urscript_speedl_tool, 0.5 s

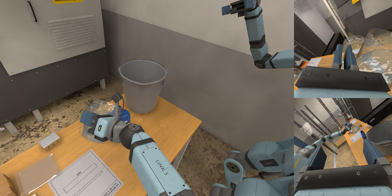R 429 105 825, -78 7 -62, -54 43 72, 94. L -171 388 339, -91 3 41, 33 66 68, 9. Camera 703, 5 65 76, 100 -8 0

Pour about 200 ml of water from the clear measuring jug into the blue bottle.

speedl(in_tool([0.000, 0.000, 0.000, 0.00, 0.00, 0.00]), a=5) # right
rq_move(0) # right
speedl(in_tool([-0.027, -0.025, 0.001, 0.00, 0.00, -0.20]), a=5) # left
rq_move(255) # left
